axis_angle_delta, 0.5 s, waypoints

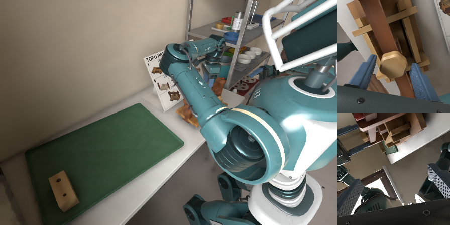R 307 -316 976, 15 94 -32, -20 -29 -94, 110. L 425 -102 988, 0 0 -100, 87 -49 0, 57. Base. Camera -54 525 1448, 59 -48 -64, -61 -79 3

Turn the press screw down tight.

right position: 0.0 0.0 0.0
left position: 0.0 0.1 -0.1; rotation: 0.17 -0.18 0.97 0.5; gripper: 5.3
base: 0.0 0.0 0.0
